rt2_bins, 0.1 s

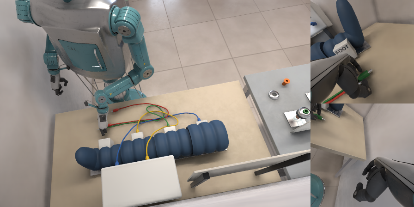R 184 -232 871, -17 3 -99, 97 -17 -17, 16, tips 17 25 106, 17 69 108, 7 44 74. L 370 76 805, 10 -20 -97, -89 -45 1, 16, tips 17 -25 106, 17 -69 107, 6 -44 74. Base. Camera 665 547 1928, -41 -16 -90, -22 97 -7

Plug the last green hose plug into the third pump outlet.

0 128 128 128 128 128 128 212 128 128 128 128 128 128 128 128 128 128 128 126 128 128 128 213 128 128 128 128 128 128 128 128 128 128 128 128
